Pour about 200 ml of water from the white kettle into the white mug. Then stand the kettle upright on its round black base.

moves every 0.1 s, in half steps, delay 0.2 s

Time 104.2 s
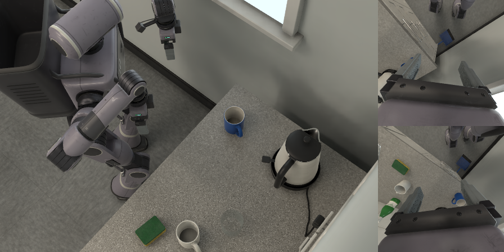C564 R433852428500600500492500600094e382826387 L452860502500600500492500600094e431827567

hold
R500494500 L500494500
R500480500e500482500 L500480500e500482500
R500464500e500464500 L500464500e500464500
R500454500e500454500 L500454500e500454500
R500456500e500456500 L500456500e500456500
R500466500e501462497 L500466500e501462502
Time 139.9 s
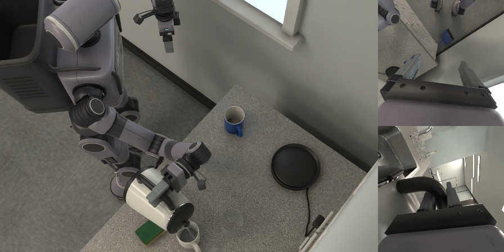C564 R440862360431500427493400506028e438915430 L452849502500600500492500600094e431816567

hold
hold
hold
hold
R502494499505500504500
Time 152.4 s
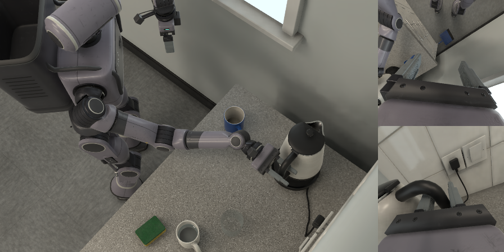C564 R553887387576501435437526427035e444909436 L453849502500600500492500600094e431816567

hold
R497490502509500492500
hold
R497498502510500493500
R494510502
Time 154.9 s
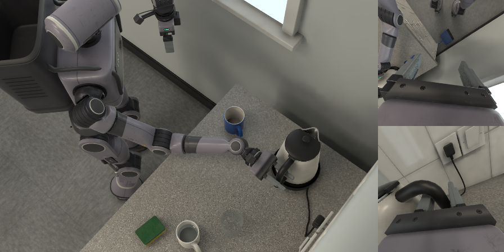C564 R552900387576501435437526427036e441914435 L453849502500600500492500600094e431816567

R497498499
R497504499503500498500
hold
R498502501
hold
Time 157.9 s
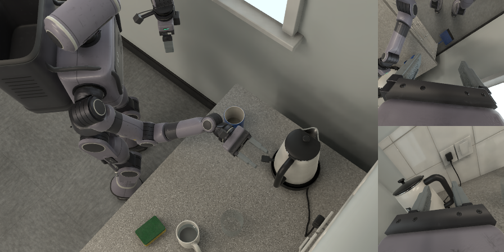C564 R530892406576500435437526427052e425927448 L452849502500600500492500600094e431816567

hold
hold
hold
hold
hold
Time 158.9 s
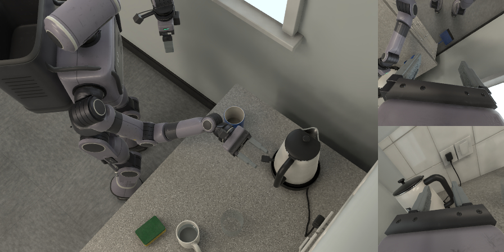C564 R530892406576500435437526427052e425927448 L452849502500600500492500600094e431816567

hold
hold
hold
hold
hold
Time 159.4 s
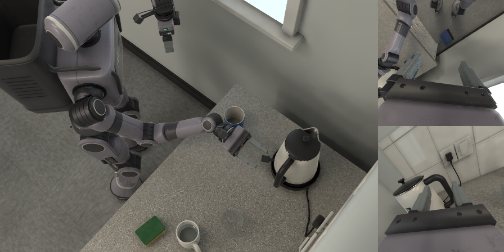C564 R530892406576500435437526427052e425927448 L452849502500600500492500600094e431816567

done
